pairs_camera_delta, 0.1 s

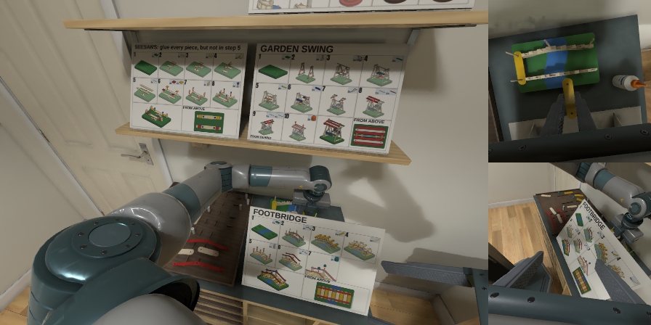R 272 252 336, -53 30 80, 66 -44 61, 113. L 255 241 759, 3 72 69, 98 12 -17, 21. Base. Head 42 36. Camera 746, 0 -81 -59

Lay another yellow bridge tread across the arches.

R: position x=+0 y=+0 z=+0 | L: position x=+54 y=-16 z=+18 rotation rx=+0.3 ry=+0.3 rz=-0.3 grip=-5 | base forward=+0 left=+0 turn_left=+0.0
